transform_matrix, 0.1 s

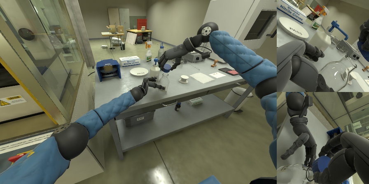R 595 -364 190, 37 -8 -93, 37 93 6, 37, tips 17 23 123, 26 73 125, 6 78 125, -15 71 121. L 618 -333 79, -3 -97 -22, -100 3 0, 95, tips 17 10 123, 29 -101 125, 6 -103 125, -18 -103 121. Camera 161 -32 415, 75 -27 -61, -34 -94 0
right matrix: -0.855 0.366 0.368 0.595 0.362 0.928 -0.083 -0.364 -0.373 0.062 -0.926 0.190; gripper: 0.037; thumb: 0.017 0.023 0.123; index: 0.026 0.073 0.125; middle: 0.006 0.078 0.125; ring: -0.015 0.071 0.121
left matrix: -0.008 -0.999 -0.034 0.618 -0.224 0.035 -0.974 -0.333 0.975 0.000 -0.224 0.079; gripper: 0.095; thumb: 0.017 0.010 0.123; index: 0.029 -0.101 0.125; middle: 0.006 -0.103 0.125; ring: -0.018 -0.103 0.121

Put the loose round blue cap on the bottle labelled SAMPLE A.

right matrix: -0.855 0.366 0.368 0.595 0.362 0.929 -0.083 -0.364 -0.372 0.062 -0.926 0.191; gripper: 0.021; thumb: 0.019 0.041 0.119; index: 0.025 0.063 0.122; middle: 0.006 0.069 0.123
left matrix: -0.008 -0.999 -0.034 0.618 -0.224 0.035 -0.974 -0.332 0.974 0.000 -0.225 0.080; thumb: 0.017 0.009 0.123; index: 0.029 -0.102 0.125; middle: 0.006 -0.104 0.125; ring: -0.018 -0.104 0.121
